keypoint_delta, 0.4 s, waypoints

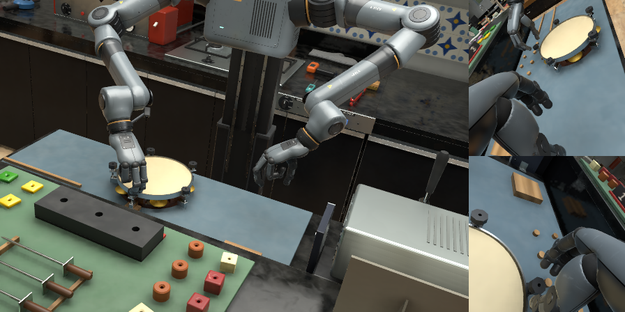R -170 720 1102, 0 100 1, 52 1 -85, 39, tips 17 19 124, 26 75 125, 6 74 124, -13 40 66. L 202 674 1127, 0 100 0, 99 -1 16, 55, tips 16 -11 123, 27 -83 125, 6 -83 125, -13 -40 66. Base. Camera 815, 7 48 88, 99 -14 0

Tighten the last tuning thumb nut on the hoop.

R500504499492499487513499516t500500500i500499500m500500500r500500499 L500500500505500500496500499t500500500i500500500m500500500r500500500 B500500500
